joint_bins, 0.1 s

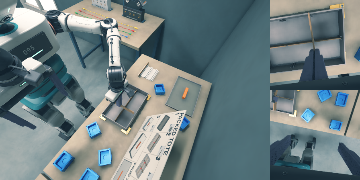R joints 115 33 -76 93 -66 115 -112, 413 -154 1221, 0 0 -100, 0 -100 0, 128. L joints 92 18 -95 75 93 -87 53, 532 80 967, 0 0 -100, -6 -100 0, 2. Torso joints 406. Base. Camera 746 -200 1629, -22 51 -83, 89 46 4

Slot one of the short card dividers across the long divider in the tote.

128 128 128 128 128 128 128 255 127 128 128 128 127 129 128 0 128 128 128 128
